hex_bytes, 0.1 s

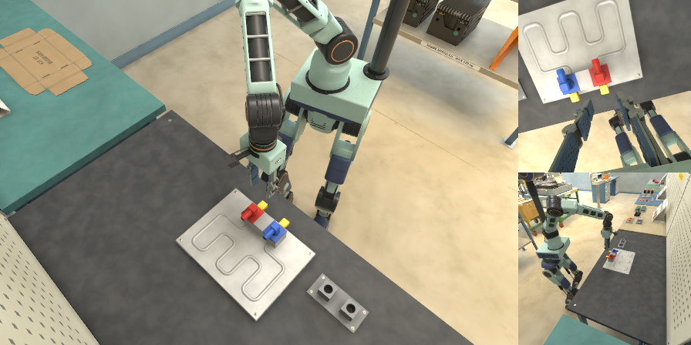R 11 795 516, 0 100 1, -73 0 69, 44. Base. Camera 955, 0 82 57, 100 0 0

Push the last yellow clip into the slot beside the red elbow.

done
